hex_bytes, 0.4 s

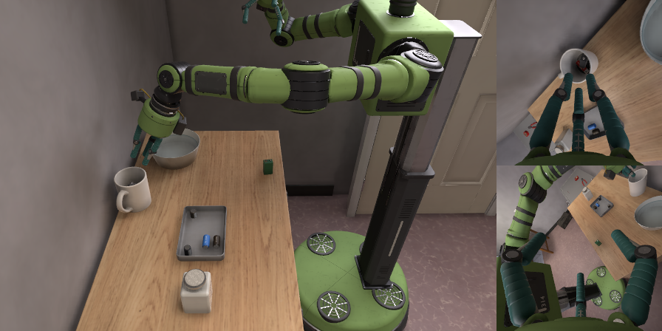R 46 339 1034, -11 45 -89, -98 11 18, 102. L -262 561 728, -47 88 -5, 27 20 94, 25. Camera 715, 0 63 77, 100 0 0

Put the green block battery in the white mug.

800800800800800800001459A2E5F15F0826910C05
